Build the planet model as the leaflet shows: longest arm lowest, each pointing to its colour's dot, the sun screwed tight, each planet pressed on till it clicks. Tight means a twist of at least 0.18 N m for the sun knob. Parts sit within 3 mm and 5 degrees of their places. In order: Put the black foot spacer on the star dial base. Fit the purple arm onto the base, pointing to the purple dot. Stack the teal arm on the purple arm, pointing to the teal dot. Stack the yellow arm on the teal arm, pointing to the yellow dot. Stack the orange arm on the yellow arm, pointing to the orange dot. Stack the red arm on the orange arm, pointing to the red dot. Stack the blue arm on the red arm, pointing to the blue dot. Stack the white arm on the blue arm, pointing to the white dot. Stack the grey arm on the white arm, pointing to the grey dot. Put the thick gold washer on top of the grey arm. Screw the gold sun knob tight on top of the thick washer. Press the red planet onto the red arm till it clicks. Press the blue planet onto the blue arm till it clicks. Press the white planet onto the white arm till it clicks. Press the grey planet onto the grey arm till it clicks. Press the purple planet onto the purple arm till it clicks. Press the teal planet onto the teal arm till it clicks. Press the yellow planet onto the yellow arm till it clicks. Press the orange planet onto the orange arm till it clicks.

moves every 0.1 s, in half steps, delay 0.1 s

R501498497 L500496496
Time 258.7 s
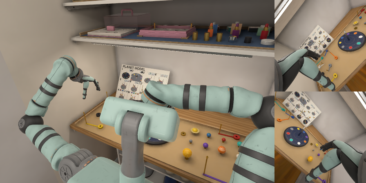C528 R522606382500600500553500585080t513490603i518589604m503589605e577563330 L436601441500600500446500416080t513510603i518411604m503410605e380610393

R500492496e495492496 L500490496
R499478494502500499500e491470484 L499476494502500499500e498480497
R498460492e486452476 L498460492e495462491
R498448492e485444474 L497450490e496448489
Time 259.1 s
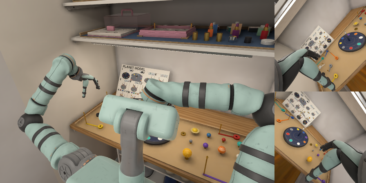C528 R521603382501600501553499585080t513490603i518589604m503589605e576560328 L436598441500600500446500416080t513510603i518411604m503410605e380608393

R501446493e486446476 L500446491e498444492
R503450496e489450481 L503450496e498446492
R503460501e490456487 L503458501e497450490
R503466501e492460491 L503462501e494456490
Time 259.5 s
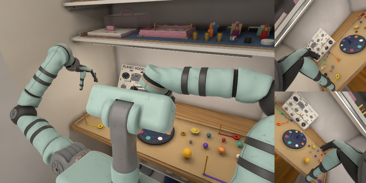C528 R521592381501600501553499585080t513490603i518589604m503589605e573548322 L435587440500600500446500416080t513510603i518411604m503410605e380596390

R502464499e492460491 L502462499e495456491
R501460497e491458489 L501460497e495456491
R501462497e492458491 L501462497e496456493
R503470498e494460494 L503468496e494460494
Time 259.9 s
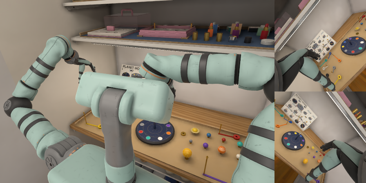C528 R521584382501600501553499585080t513490603i518589604m503589605e571538319 L435579440500600500446500416080t513510603i518411604m503410605e379585388

R504482500e497472499 L503482498500500500500e495474496
R502496499498500501500e498490501 Le498492501
hold
R502496499
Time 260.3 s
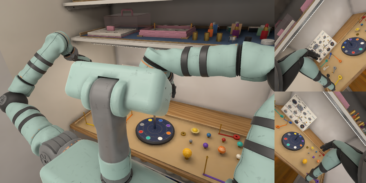C528 R521582382500600500553500585080t513490603i518589604m503589605e570532319 L436576440500600500446500416080t513510603i518411604m503410605e378579387

L501494497
hold
Lm500501500
Li498500500m500513500
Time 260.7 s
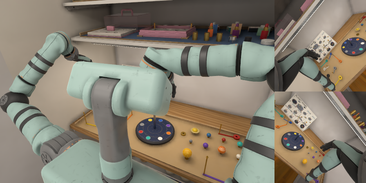C528 R522582382500600500553500585080t513490603i518589604m503589605e570532318 L436576441500600500446500416080t513510603i518411604m503410605e378580387

Li497500500m500540488
Li496500500m501547471
Lm502538460
Li498500500m502518467
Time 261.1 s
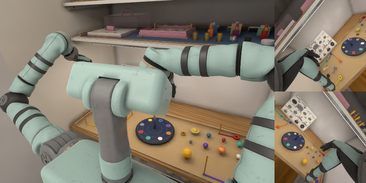C528 R522582382500600500553500585080t513490603i518589604m503589605e570532318 L436576441500600500446500416065t513510603i515411604m504453588e378580387

hold
Lm500501494
hold
L499500498500498500500
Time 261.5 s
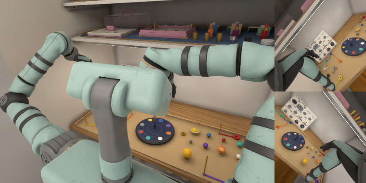C528 R522582382500600500553500585080t513490603i518589604m503589605e570532318 L436576441500600500446500416060t513511603i513411604m505464563e378580387

L491514508497486499500
L475540525494468497500e493528504
L462570542490448494500e491552509
L456598552488430491500e491570509
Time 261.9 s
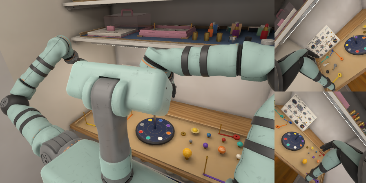C528 R522581382500600500553500585080t513490603i518589604m503589605e570532318 L432583445502600496462497408061t513511603i513411604m505463563e377583388

L457624558491416489500e498588513
Re501506502 L468640557496410489500e506602515
L487648551504410486500e519610517
L513640539513414486500e529612516
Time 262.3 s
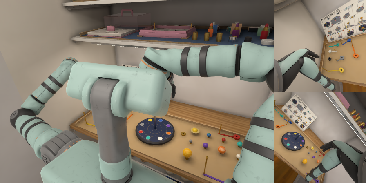C528 R521581382500600500553500585080t513490603i518589604m503589605e570533319 L424612458515599495524492403061t513511603i513411604m505463563e377601391

L538628527521424484500e541610516
L557606516527436483500e550602516
L570578507530448481500e552588512
L571554499529460479500e551570508
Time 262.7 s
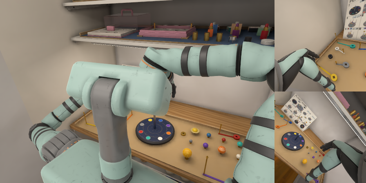C528 R522582382500600500553500585080t513490603i518589604m503589605e570532318 L433639465524595521570498429061t513511603i513411604m505463563e385624394

L559532495524472482500
L539516492516484488500
L519504494509494495500
hold
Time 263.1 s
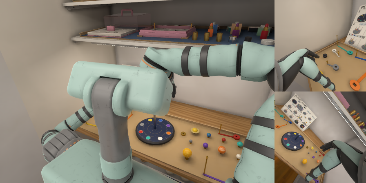C528 R522581382500600500553500585080t513490603i518589604m503589605e570532318 L444646465528587540582500443061t513511603i513411604m505463563e394636395

hold
hold
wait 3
L502494495
L501492493
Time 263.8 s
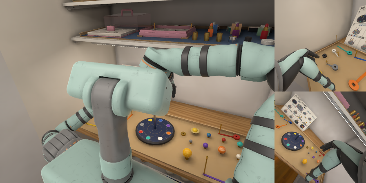C528 R522581382500600500553500585080t513490603i518589604m503589605e570532319 L445646465528587541582500443061t513511603i513411604m505463563e395637395

hold
hold
hold
Le517522497
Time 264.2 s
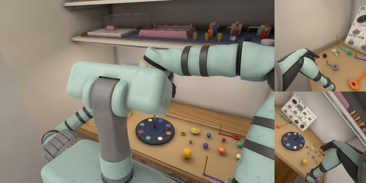C528 R522581382500600500553500585080t513490603i518589604m503589605e570532319 L445645465528587541582500443061t513511603i513411604m505463563e395636395

Le540552489
Le556566485
Le563562485
Le566556486
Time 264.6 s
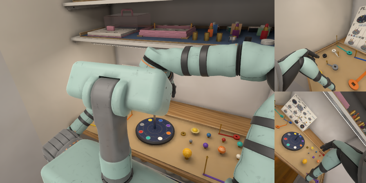C528 R522581382500600500553500585080t513490603i518589604m503589605e570532319 L445645465529587541582499443061t513511603i513411604m505463563e402646393

Le559544487
hold
hold
hold
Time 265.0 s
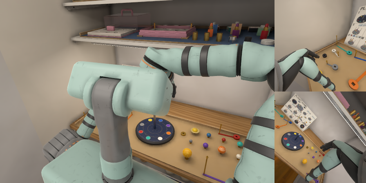C528 R522581382500600500553500585080t513490603i518589604m503589605e570532319 L445645465529587541582500443061t513511603i513411604m505463563e413655391

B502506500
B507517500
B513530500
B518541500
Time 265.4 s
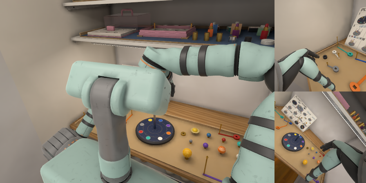C528 R520581385500600501553500585080t513490603i518589604m503589605e568532322 L443644468528587542582501443061t513511603i513411604m505463563e411655394

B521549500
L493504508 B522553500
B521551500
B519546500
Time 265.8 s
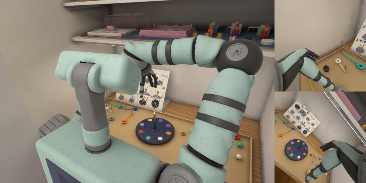C528 R505582408500600500553500585080t513490603i518589604m503589605e555532340 L428646490528587541582500443061t513511603i513411604m505463563e398655412

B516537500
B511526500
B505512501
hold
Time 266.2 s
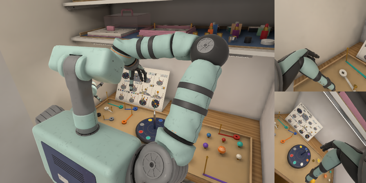C528 R496582420500600500553500585080t513490603i518589604m503589605e546532354 L419646503529587541582500443061t513511603i513411604m505463563e388655427

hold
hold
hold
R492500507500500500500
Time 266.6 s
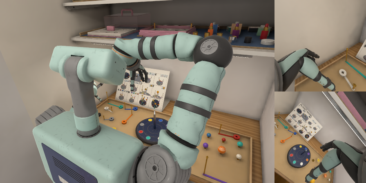C528 R497581418500600500553500585080t513490603i518589604m503589605e545532355 L420645501528587541582500443061t513511603i513411604m505463563e387655427

hold
hold
hold
L503498494500504500500t500498500i500501500
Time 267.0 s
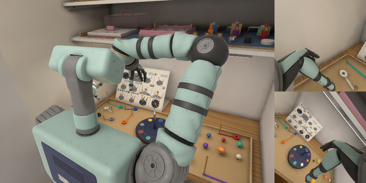C528 R496582420500600500553500585080t513490603i518589604m503589605e545532356 L419645502528587541582500443061t513511603i513411604m505463563e387655428

L500506496500508500500t500493501i500507501
L497516499500514500500t500488501i500511501
L497524499500520500500t500488501
R499498498 L498526497500524500500t500488502i500512502m500500499
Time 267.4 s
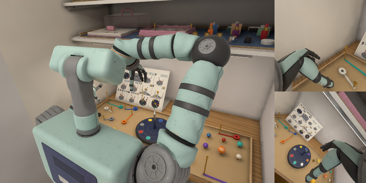C528 R496581419500600500553500585080t513490603i518589604m503589605e545532355 L419648502531587538577500437048t513502604i513420605m505463563e383654426

L500526496502524499500t500498500i500503500m500500499
L502526495502524499500t500498500i500503500
L500526496500524500500t501484499i501515499m500500499
L498526497500524500500t500501500i499500500m500500501e465486478
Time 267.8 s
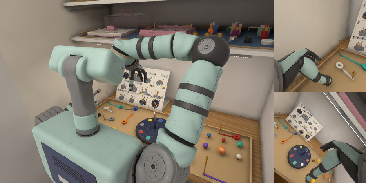C528 R496582419500600500553500585080t513490603i518589604m503589605e545532355 L419655501538587532564500423038t513496605i513426606m505463562e373652421

L499528498502524499500t500498500i500504500m500500501e468488479
L499528498502524499500t499507499i499493499
L499526498500524500500
L499526498500522500500i500496500
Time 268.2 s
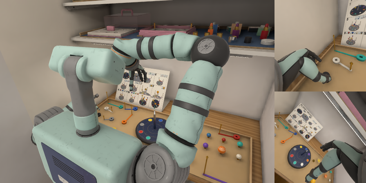C528 R496582419500600500553500585080t513490603i518589604m503589605e545532356 L419663501543587525549500413034t513493605i513430605m505463563e366650416

L498526497499522498500i500498500
L498522497499520498500
L499518498500516500500
L501512497502512499500
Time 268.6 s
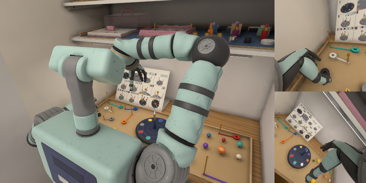C528 R496582419500600500553500585080t513490603i518589604m503589605e545532355 L419669501547587517535500406037t513495604i513427605m505463563e363648413

L501504497502508499500
L501500497
hold
hold
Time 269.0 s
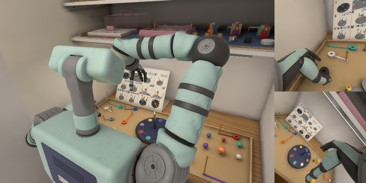C528 R496582419500600500553500585080t513490603i518589604m503589605e545532355 L419671501548586515530500405037t513495604i513427605m505463563e362648412

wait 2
L501500497
L499504498
L499506498
L499506498
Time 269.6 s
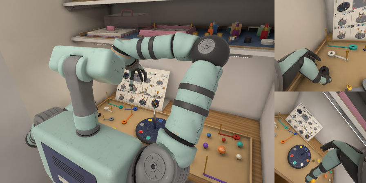C528 R496582419500600500553500585080t513490603i518589604m503589605e545532355 L419672501548587515530500405037t513495604i513427605m505463563e362648412

L499508498
L501508497498500501500
L501508497
L499506498
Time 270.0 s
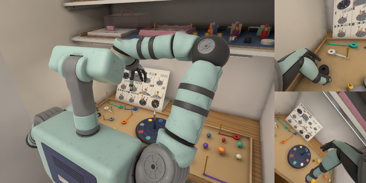C528 R496582419500600500553500585080t513490603i518589604m503589605e545532355 L418674501548587514530499405037t513495604i513427605m505463563e363649412

L499506498
L500508500
L500508500
L501504497
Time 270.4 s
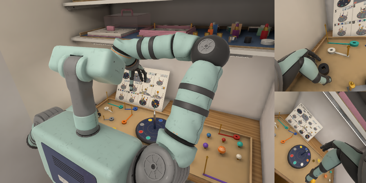C528 R496582419500600500553500585080t513490603i518589604m503589605e545532355 L418677502547587514530499405037t513495604i513427605m505463563e363649411

L501502497
L501500497
L501498497
hold
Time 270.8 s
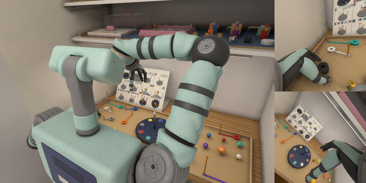C528 R496582419500600500553500585080t513490603i518589604m503589605e545532355 L418678502547587514530499405037t513495604i513427605m505463563e363650411

hold
Lt500497500i500503500
Lt500494500i500506500
hold
Lt500495500i500506500
Lt500496500i500505500
Lt500496500i500505500
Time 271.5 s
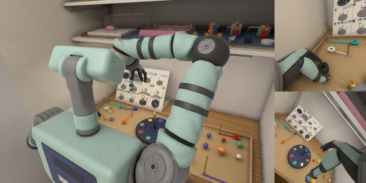C528 R496582419500600500553500585080t513490603i518589604m503589605e545532355 L418678502547587514530499405029t513490604i513432605m505463563e364650411

Lt500496500i500505500
Lt500496500i500504500
Lt500496500i500504500
Lt500496500i500504500
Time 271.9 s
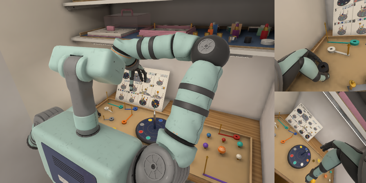C528 R496582419500600500553500585080t513490603i518589604m503589605e545532355 L418678502547587514530499405021t513485604i513438605m505463563e364650411

Lt500496500i500504500
Lt500495499i500505499m500500499
Lt501488498i501512497m500500497
Lt502481495i503519494
Lt502481495m500500497
Lt501480495i502520494m500500497
hold
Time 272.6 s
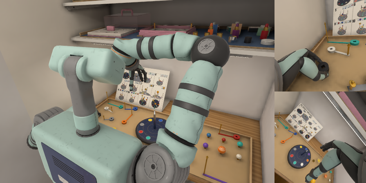C528 R496582419500600500553500585080t513490603i518589604m503589605e545532355 L418678502547587514530499405017t513482604i514441605m505463559e364650411

Lt502480495m500500497
hold
hold
R504500495 L501486497m500500498
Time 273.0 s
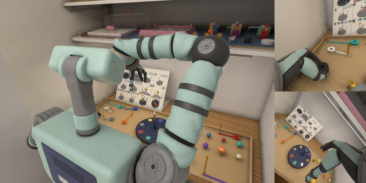C528 R496582419500600500553500585080t513490603i518589604m503589605e545532355 L418678502547587514530499405017t513482604i512441605m505463556e364650411

R510504494500502500500 L501470497
R522512490501506502500 L513448495
R532518487502510503500 L530430492m500499498
R538522486502512503500 L555436488500504500500
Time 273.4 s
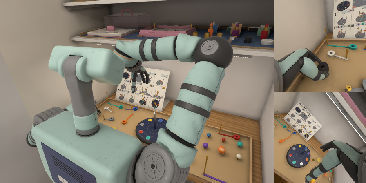C528 R499584418499600501556500583080t513490603i518589604m503589605e547533355 L420670501548587514530499405017t513482604i512441605m505463554e363648413

R539522487501510502500 L577456482500508500500
R537522488501510502500 L586468477500510500500
R536522487503510501500 L587472475500510500500
R535522485503510501500 L581468469502512499500
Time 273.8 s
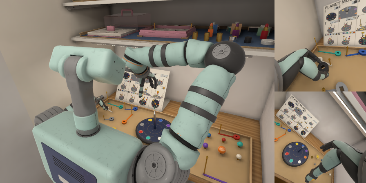C528 R507590416497600502562500578080t513490603i518589604m503589605e553536352 L437661498548587512525500403017t513482604i512441605m505462553e368648421

R535522485501510502500 L575460463502514499500
R534520488502512503500 L574454461499516498500t500480494
R534520488502512503500 L574450461499518498500
R536522487501510502500 L572450460500522500500
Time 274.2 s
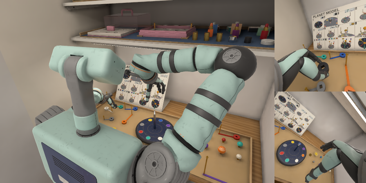C528 R515595414496600504569500573080t513490603i518589604m503589605e558538349 L454653490549587507514500401017t512482604i512441605m505462553e376648428

R537522488503510501500 L569450459498522501500
R534522488503510501500 L571452456500524500500
R533522486503510501500 L573458455500526500500
R534522488501510502500 L576464455499526498500
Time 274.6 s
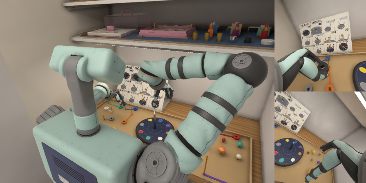C528 R523601412495600506574500567080t513490603i518589604m503589605e563541346 L470643481549587499496500400017t512482604i512441605m505462553e385645437

R536522487501510502500 L579472456499526498500
R536522487503510501500 L577478457500530500500
R534522488503510501500 L575480458500534500500
R534522488503512501500 L576482460499534498500e561496514
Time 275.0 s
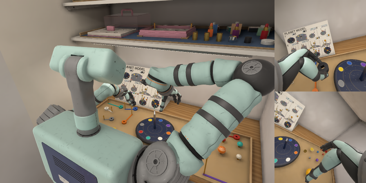C528 R531606410494599508579500561080t513490603i518589604m503589605e568545343 L487638471547587488475500403017t511482604i512441605m505462553e397642444

R536522487503512501500 L577484462499534498500e566498511
R536522487503510501500 L580488458500530500500e569496509
R534522488503510501500 L580490455500524500500e572496506
R531518490501510502500 L571496456499514498500
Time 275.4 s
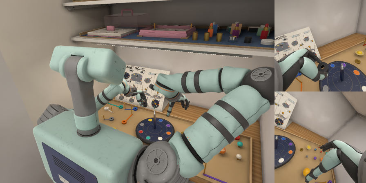C528 R539612407494599511584499554080t513490603i518589604m503589605e572549339 L505635462543587477453500412017t511482604i512441605m505462553e412640447

R526516490501508502500 L556504462499506498500
R516510491503504501500 L538506474
R508504493502504499500 L521506484
R501500497 L507504492
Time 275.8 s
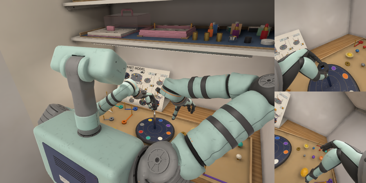C528 R544615406493599513587500550080t513490603i518589604m503589605e575552336 L517637455542587474449499414017t511482604i512441605m505462553e423640446

R497498499500500500500
hold
hold
hold
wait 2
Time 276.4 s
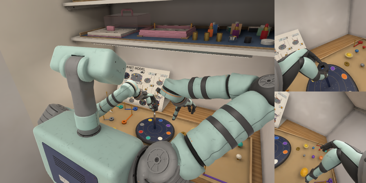C528 R545616406493599512587500549080t513490603i518589604m503589605e575552336 L517637455542587474449499414017t511482604i512441605m505462553e424641446

R496494497 L496498500
hold
Lt503480495
hold
hold
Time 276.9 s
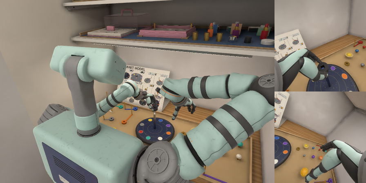C528 R544615406493599513587500550080t513490603i518589604m503589605e575552336 L517637455542587474449499414017t511482604i512441605m505462553e424641446

L499498498
L498500497500498500500
L496502497
L495504496499498498500
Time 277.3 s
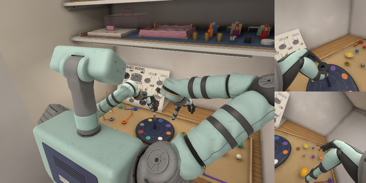C528 R544615406493599512587500549080t513490603i518589604m503589605e575552336 L517638455542587474449499414017t512482604i512441605m505462553e424641446

L497506495499496498500
L498506497
L499508498
L499508498
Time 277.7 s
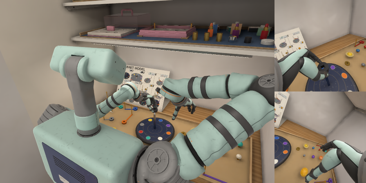C528 R544615406493599512587500549080t513490603i518589604m503589605e575552336 L516640454543586475451499413017t512482604i512441605m505462553e423643445

L497508499
L497508499
L499508498
L498508497
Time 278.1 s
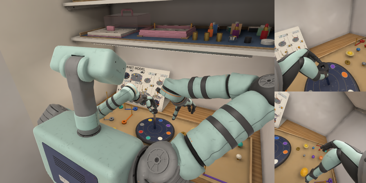C528 R544615406493599512587500549080t513490603i518589604m503589605e575552336 L516642454543586475451499413017t512482604i512441605m505462553e422644444

L497508499
L497508499
L499508498
L499508498
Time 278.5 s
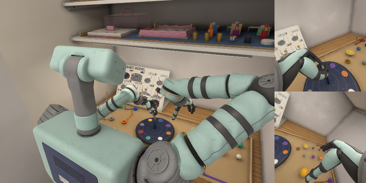C528 R544615406493599513587500549080t513490603i518589604m503589605e575552336 L516645454543586475451499413017t512482604i512441605m505462553e421646443

L499508498
L499508498
L499496498t500480494
hold
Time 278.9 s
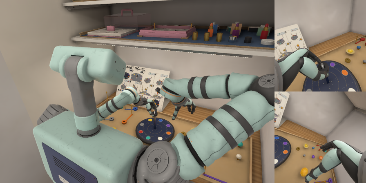C528 R544615406493599513587500549080t513490603i518589604m503589605e575552336 L516647454543586475451499413017t513482604i512441605m505462553e421647442

L499494498
hold
hold
Lt503480495
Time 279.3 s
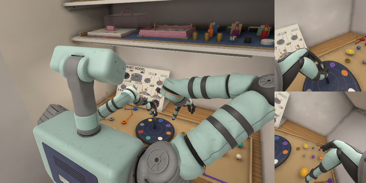C528 R544615406493599512587500549080t513490603i518589604m503589605e575552336 L516646454543586475451499413017t511482604i512441605m505462553e421646442

L497500499
L499504498
L499506498
L499508498
